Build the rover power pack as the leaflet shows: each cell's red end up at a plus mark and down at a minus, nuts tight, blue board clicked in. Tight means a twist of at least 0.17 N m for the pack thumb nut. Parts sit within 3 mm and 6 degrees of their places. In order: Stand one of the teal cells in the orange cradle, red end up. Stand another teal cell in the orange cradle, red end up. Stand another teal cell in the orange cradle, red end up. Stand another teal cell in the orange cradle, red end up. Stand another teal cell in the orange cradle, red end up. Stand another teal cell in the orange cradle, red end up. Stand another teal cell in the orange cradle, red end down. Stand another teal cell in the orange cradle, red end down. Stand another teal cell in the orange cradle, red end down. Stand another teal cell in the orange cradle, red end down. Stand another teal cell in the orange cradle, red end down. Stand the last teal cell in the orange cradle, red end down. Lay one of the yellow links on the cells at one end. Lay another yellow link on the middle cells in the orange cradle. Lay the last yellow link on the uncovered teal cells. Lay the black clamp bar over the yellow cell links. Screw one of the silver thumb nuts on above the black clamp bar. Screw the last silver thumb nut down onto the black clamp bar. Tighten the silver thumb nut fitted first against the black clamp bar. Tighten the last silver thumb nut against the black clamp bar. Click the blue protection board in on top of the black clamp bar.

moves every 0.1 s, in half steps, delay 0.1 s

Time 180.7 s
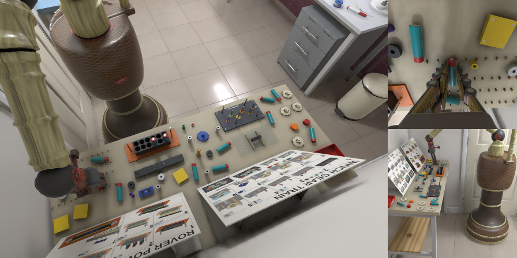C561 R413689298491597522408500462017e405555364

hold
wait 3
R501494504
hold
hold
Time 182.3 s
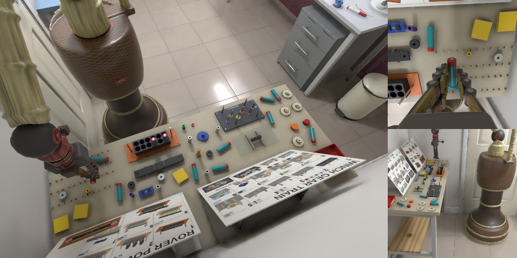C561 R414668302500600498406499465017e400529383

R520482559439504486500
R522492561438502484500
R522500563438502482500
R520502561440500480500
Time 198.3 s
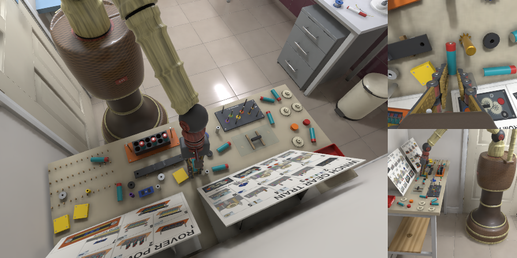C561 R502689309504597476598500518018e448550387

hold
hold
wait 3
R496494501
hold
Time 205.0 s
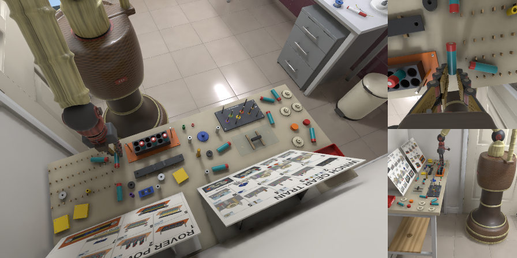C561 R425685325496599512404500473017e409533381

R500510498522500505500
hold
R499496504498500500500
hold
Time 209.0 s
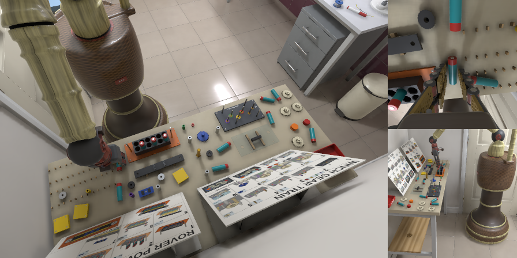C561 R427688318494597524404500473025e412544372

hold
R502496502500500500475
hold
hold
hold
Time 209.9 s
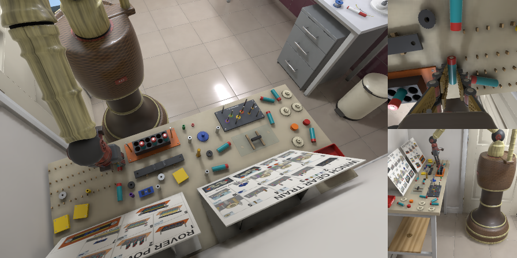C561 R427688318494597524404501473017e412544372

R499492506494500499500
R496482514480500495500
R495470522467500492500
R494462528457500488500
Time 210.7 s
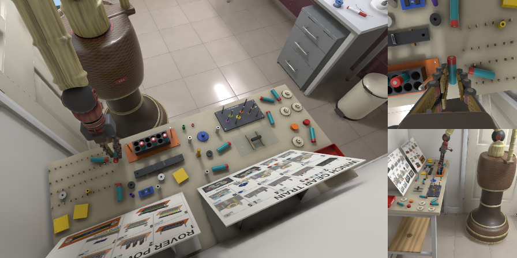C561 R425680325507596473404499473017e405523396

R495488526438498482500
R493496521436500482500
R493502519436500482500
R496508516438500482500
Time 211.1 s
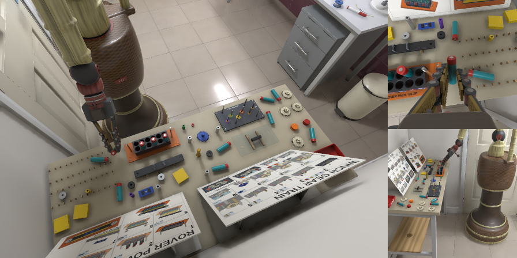C561 R424678330519573434404500472017e404527402

R496514512440500482500
R497520510444500485500
R497522508449500485500
R499522506455500488500
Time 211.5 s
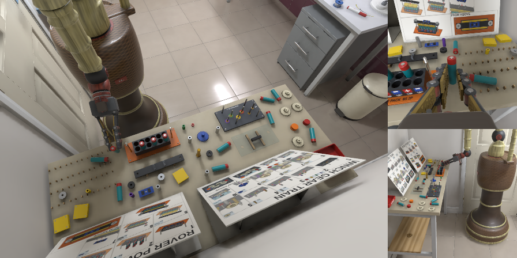C561 R424682331525540412404500473017e406550394

R499518504465500489500
R499512504e507564479
Re504522486
hold
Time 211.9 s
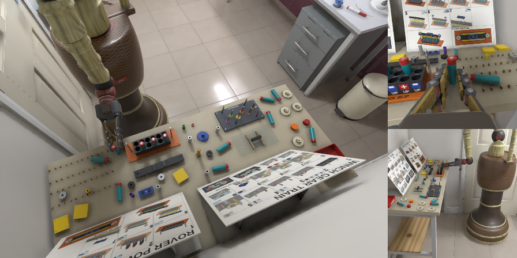C561 R424685332527524407404500473017e407563390

hold
hold
hold
R498498500
hold
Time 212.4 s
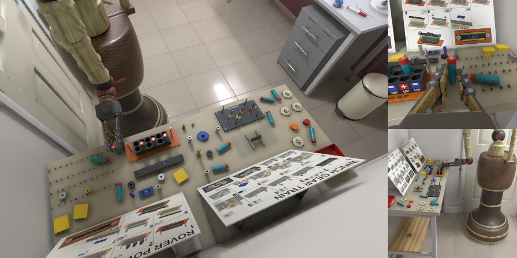C561 R424685332527525407404500473017e407563390

R498496500498500500500
hold
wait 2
R500500502
R500504502
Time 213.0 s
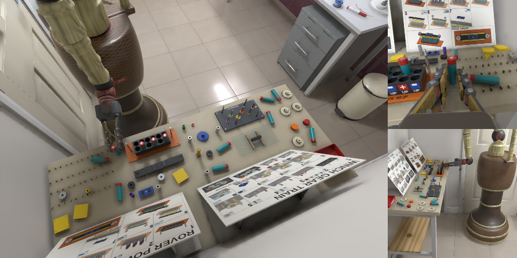C561 R424685332527524407404500473017e407564390

R500506502
R498508502
R498508502
R500508502
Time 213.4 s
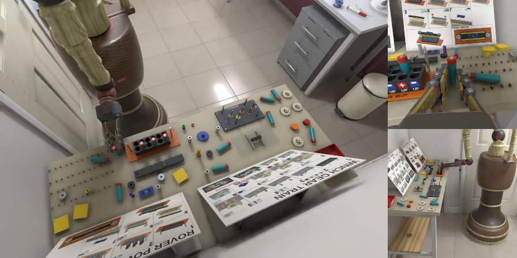C561 R424687332527524407404500473017e407566389

R500496502
hold
hold
hold
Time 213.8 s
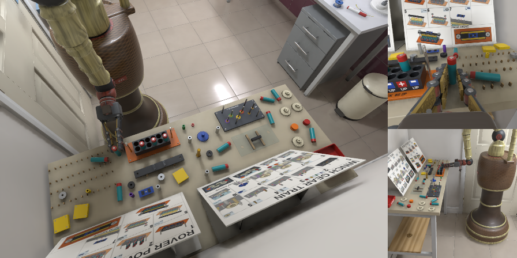C561 R424687332527524407404500473017e407566389

hold
hold
R500498502500500500514
hold
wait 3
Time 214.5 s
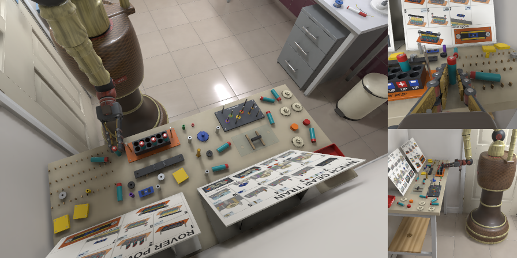C561 R424687332527524407404500473018e408566389

R498496502
hold
hold
R500496500502500500500
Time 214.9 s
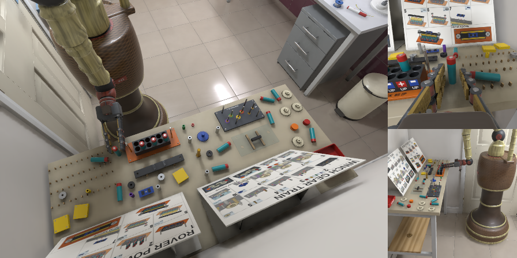C561 R424687332527524407404500473031e407566389

R500490500514500504500
R500484500527500508500
R500478500541500511500
R500476498549500514500
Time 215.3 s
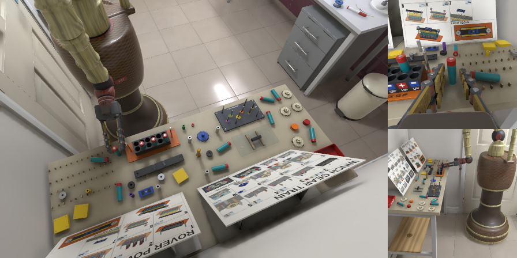C561 R424685331525537411404500473031e406552392

R503474496554500517500
R503476496558500518500
R503478494562500518500
R501478494564500518500
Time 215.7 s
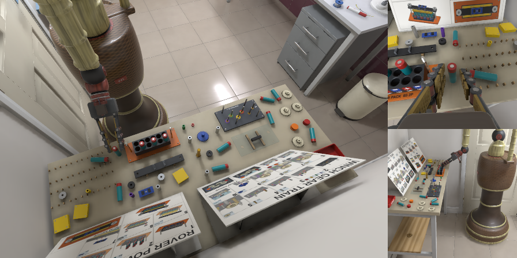C561 R424682331520566428404499472031e405533399

R501480492562500516500
R503482492560500516500
R501486494556500517500
R501488492553500515500
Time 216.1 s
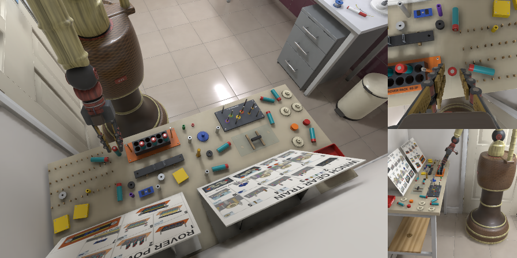C561 R425678329509594468404500472031e405520399

R499492494547502514500
R501494494539502511500
R501496496523500507500
R500496500
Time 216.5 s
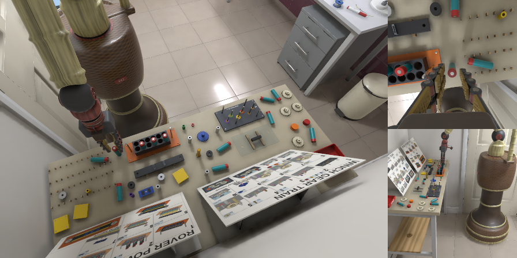C561 R425677328501600496404500473031e407523392

hold
hold
hold
hold
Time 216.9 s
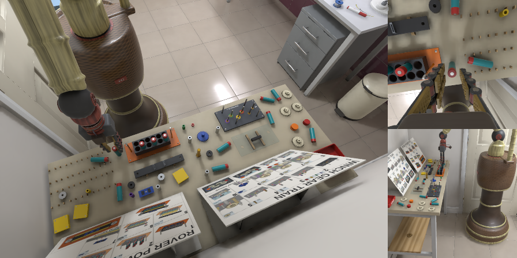C561 R425677328500600500404500472031e407524390

R500500498
R500498498500500500469
hold
R502496502
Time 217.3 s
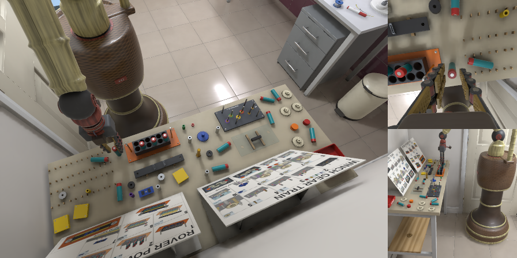C561 R425677327500600500404500472031e407525390

hold
hold
hold
hold
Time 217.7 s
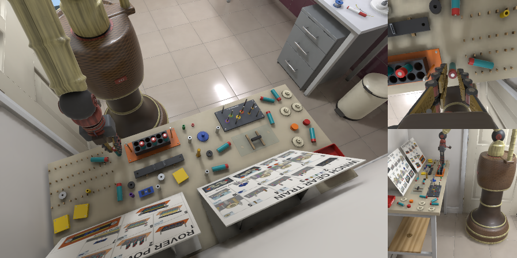C561 R426677327500600500404500472017e408525390

hold
R498492502
R498470502
R500440502500502500500
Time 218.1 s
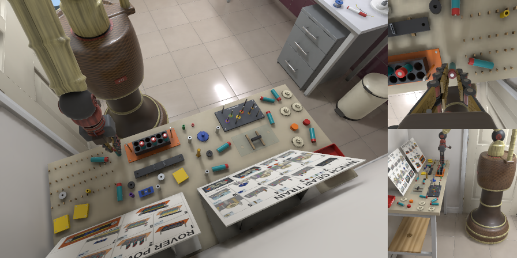C561 R425677327500600500404500472016e407523391

R502404502500510500500
R503384504500518500500
R519394509500518500500
R540424519502516500500
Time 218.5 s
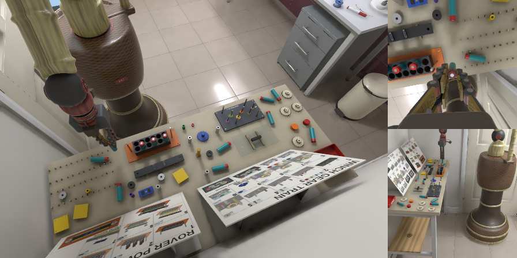C561 R426657327500600499402500480016e405513402

R574460532502512500500
R603484542502512500500
R620494552500512500500
R626496555500512498500
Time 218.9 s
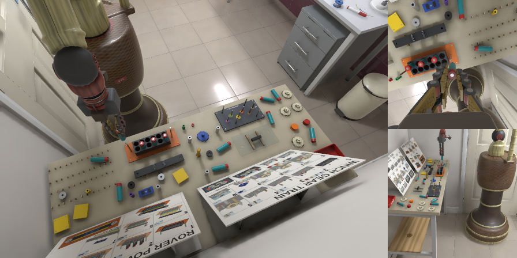C561 R443650334499600500401499490016e412511407

R618500554500510498500
R603510546
R572536532501506496500
R542560518501508496500
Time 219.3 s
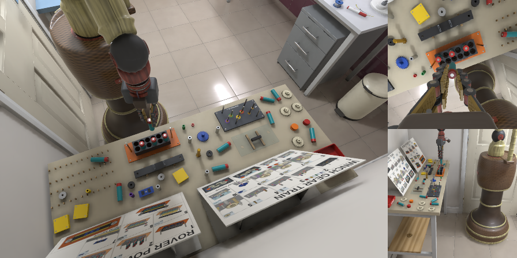C561 R464651343498600500400498495016e421512410

R515572508
R502564502500504498500
R498540502
hold
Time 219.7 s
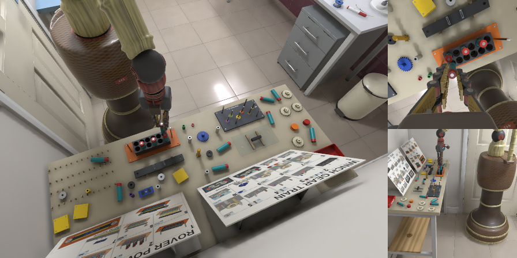C561 R470665346499600501400499499016e427519405

hold
hold
hold
hold
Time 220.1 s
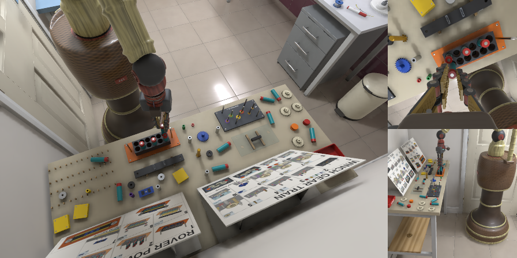C561 R470666346500600500400500500016e428520404

R496498499
R494496499
hold
hold
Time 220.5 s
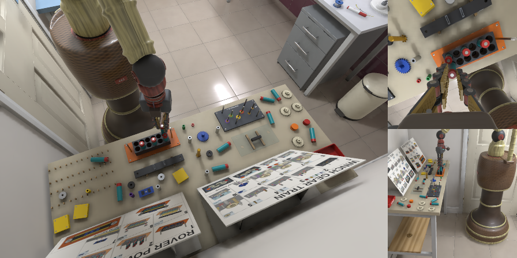C561 R470666346500600500400500500016e427520404

hold
R498498500
R498500502
R498502502
R498504502
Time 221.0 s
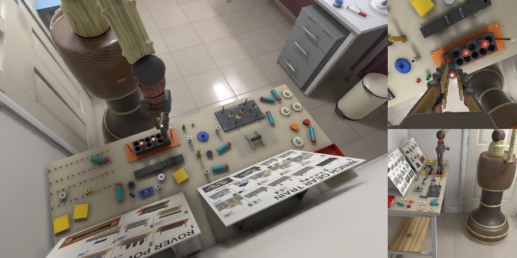C561 R470667346500600500400500500016e428520404

R498506502
R498506502
R498506502
R498506500
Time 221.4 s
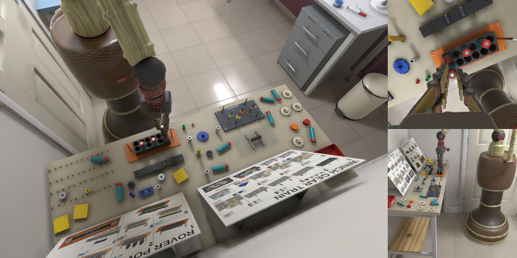C561 R470669346500600500400500500016e428521404

R498506500
R498506502
R496506501
R496506501
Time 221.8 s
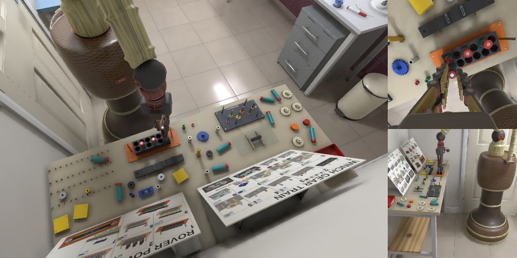C561 R470670346500600500400500500016e429522403

R498506500500500500510
R498502500500500500507
hold
hold
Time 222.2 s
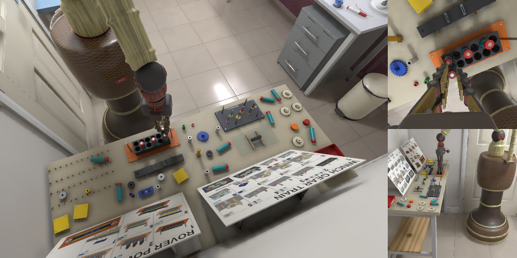C561 R470672346500600500400500500016e429523402

hold
hold
hold
hold
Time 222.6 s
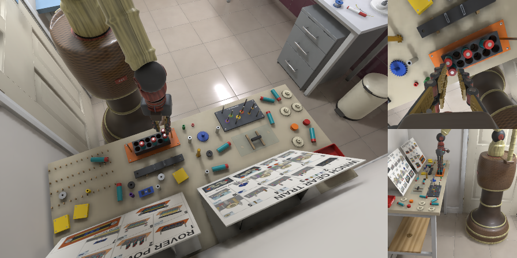C561 R470672346500600500400500500023e429523402

hold
hold
R497496504
hold
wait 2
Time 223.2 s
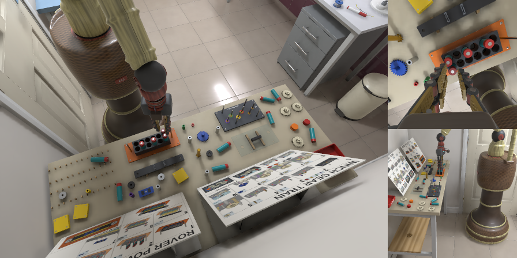C561 R470672346500600500400500500023e429523402

R500474500500496500500
R508450499500490500504
R533442494500472502500
R558458491499450506500
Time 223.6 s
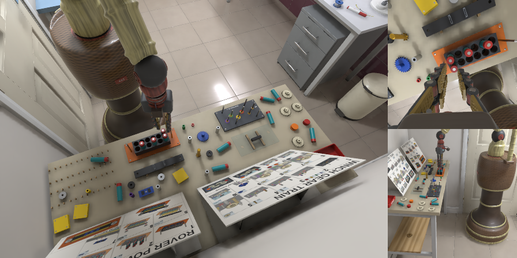C561 R472666346500600500400500494023e428520404

R579478484499430508500
R589492483499418510500
R587496485499412510500
R582494487501412510500
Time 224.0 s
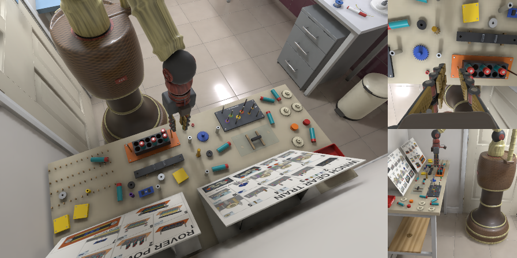C561 R489662343494600498416493446027e437523404

R578494486503412510500
R578496486503410510500
R580498486502410512500
R583496485504412513500
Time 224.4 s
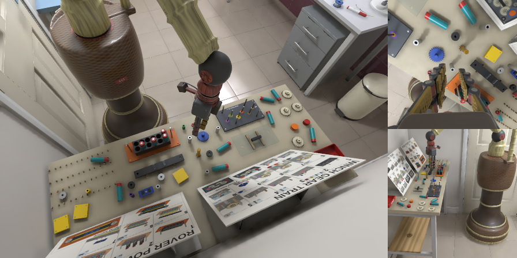C561 R506662340488599494467490406027e448531403

R585498485506412515500
R585502485506414515500
R578516486506424513500
R566534488505436511500
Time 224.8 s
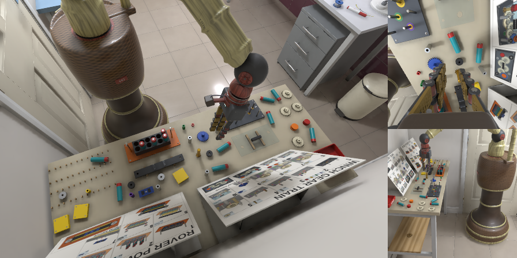C561 R524663337482598489529495404027e461543402

R539548493503452508500
R514552498503468504500
R500532500502484500500
hold
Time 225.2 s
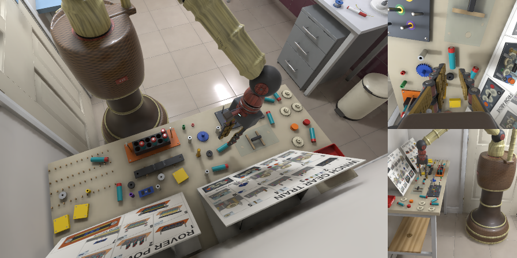C561 R532674335479597487557501418027e469557400

hold
hold
R496530501
R496562501
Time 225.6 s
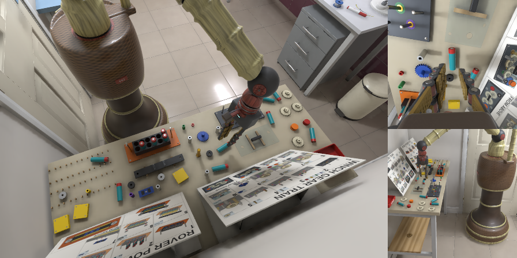C561 R532675335480597486557500418027e469557400

R494576501
R496560499
R496534501
hold
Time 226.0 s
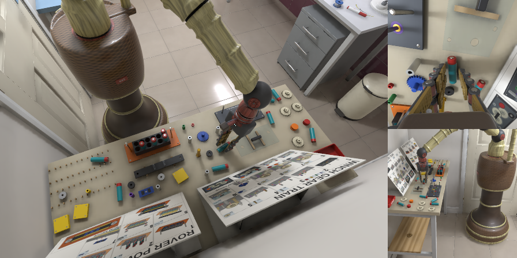C561 R531688335480597487557501418027e471565399

hold
R498496502498500500473
hold
hold
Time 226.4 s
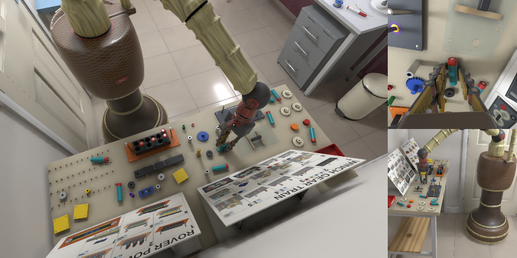C561 R531689336480597486557500418027e472566399

hold
hold
hold
hold
